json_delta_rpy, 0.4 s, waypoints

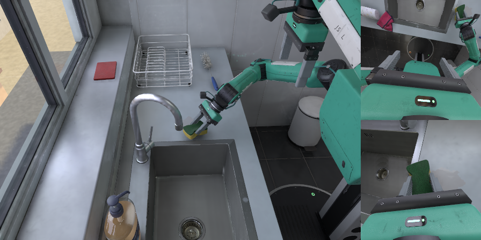R 622 -232 851, 66 23 -72, 33 -94 0, 46. L 420 61 1346, 0 0 -100, 0 -100 0, 110. Camera 702 608 1708, -1 -72 -69, -100 3 -2

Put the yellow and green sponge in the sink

{"right": {"position": {"x": -5.0, "y": 74.0, "z": 23.0}, "rotation": {"roll": 0.2, "pitch": 0.1, "yaw": 2.4}, "grip": 0.41}, "left": {"position": {"x": -0.4, "y": 0.2, "z": 0.0}, "rotation": {"roll": -0.1, "pitch": -0.1, "yaw": 0.0}}}
